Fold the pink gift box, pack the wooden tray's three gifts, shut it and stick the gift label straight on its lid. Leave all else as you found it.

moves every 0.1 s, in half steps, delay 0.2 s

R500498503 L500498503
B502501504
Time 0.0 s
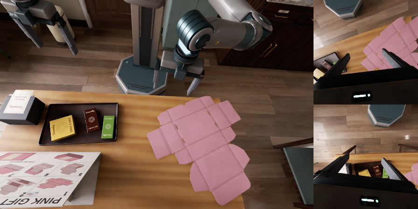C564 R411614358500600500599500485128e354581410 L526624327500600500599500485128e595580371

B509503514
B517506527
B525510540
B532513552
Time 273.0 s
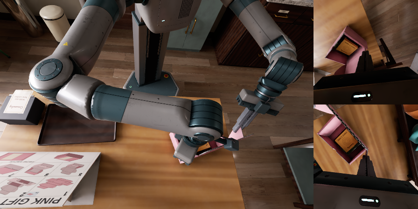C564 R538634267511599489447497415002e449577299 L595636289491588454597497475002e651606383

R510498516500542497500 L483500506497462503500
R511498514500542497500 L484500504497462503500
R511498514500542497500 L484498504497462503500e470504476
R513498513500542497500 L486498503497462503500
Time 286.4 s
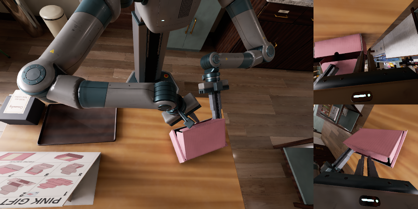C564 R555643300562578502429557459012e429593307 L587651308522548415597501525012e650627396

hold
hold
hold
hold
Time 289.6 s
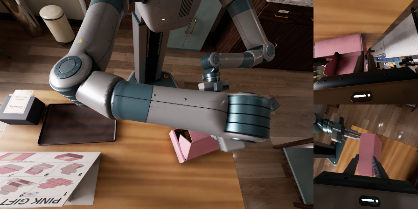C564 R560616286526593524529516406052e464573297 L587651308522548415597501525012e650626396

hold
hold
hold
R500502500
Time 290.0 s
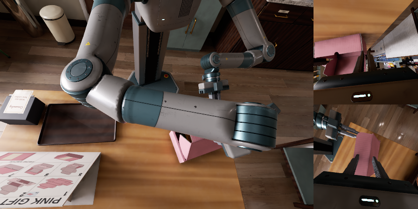C564 R562619284525594523533514407052e468574297 L587651308522548415597501525012e650626396

R499506501
R500512503
R500514503
R499514504
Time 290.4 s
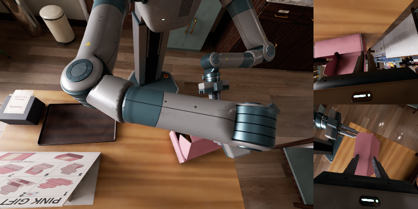C564 R562620284525594523533514407052e468574297 L587651308522548415597501525012e650626396

R499514504
R497512506
R497512508
R496512510
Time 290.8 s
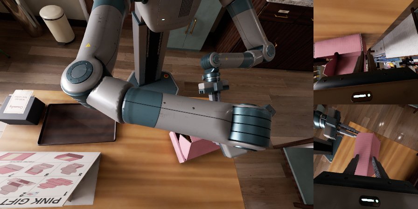C564 R562622284525594523533514407052e467575297 L587651308522548415597501525012e650626396

R496512510
R496512510
R496512510
R496516510497500500500
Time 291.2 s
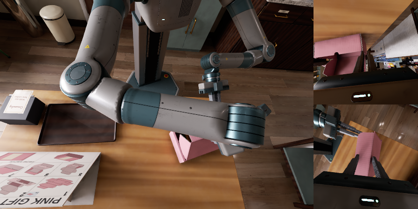C564 R561624286525594523533514407052e466577297 L587651308522548415597501525012e650626396

R496518510497500500500
R496520510497500500500
R496520510497500500500
R496522513497500500500
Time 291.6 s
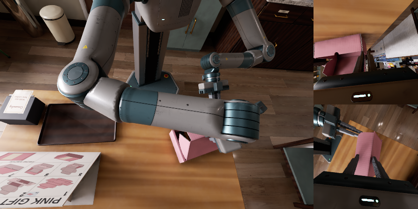C564 R561625287526594521533511406053e464577297 L587651308522548415597501525012e650626396

R496522513497500500500
R496524513497500500500
R499520507496500499500
R497516506494500497500 L499508501
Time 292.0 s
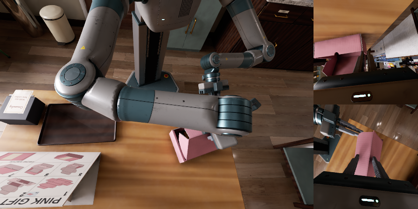C564 R561628288526595518533509406052e462579297 L587651308522548415597501525012e650626396

R499514504492500497500
R499514504490500496500
R499514504489500497500
R499512504490500496500
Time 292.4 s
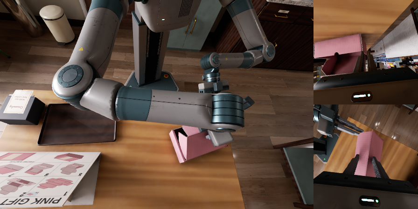C564 R560630289528595514534504406052e460580298 L587651308522548415597501525012e650626396

R499512504490500496500
R499514501490500496500
R499516501490500496500
R499516501492500497500
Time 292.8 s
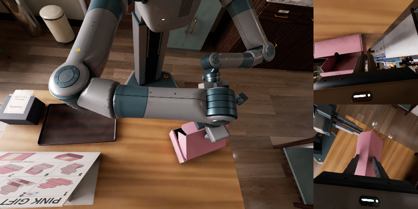C564 R560632290530595509534498406052e457581298 L587651308522548415597501525012e650626396

R499516501492500497500
R500516500492500497500
R500516500492500497500
R500516500493500499500
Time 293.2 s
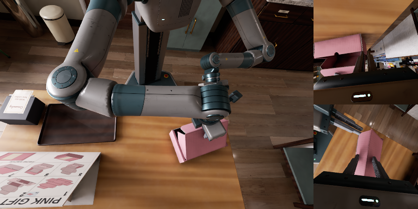C564 R560635290532595504534493406052e455583298 L587651308522548415597501525012e650626396

R500516500493500499500
R500518500493500499500
R500518500492500497500
R500516500492500497500
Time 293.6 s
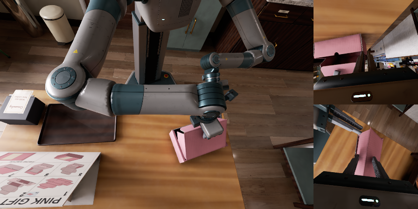C564 R560637290533594500534489406053e454584299 L587651308522548415597501525012e650626396

R499514501490502496500
R500514503490500496500
R499514504487500496500
R499512504489500497500
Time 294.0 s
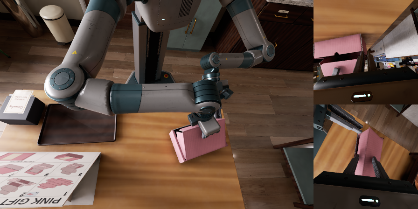C564 R560639291535594496533484407052e452585299 L587651308522548415597501525012e650626396

R499512504
hold
hold
R500506500500500500500
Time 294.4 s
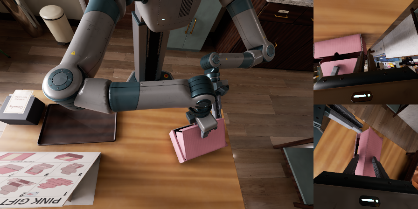C564 R560641291537593490533477408053e451587300 L587651308522548415597501525011e650626396

hold
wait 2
R500508503500500500500
R499510504496500499500
R499514504493500499500
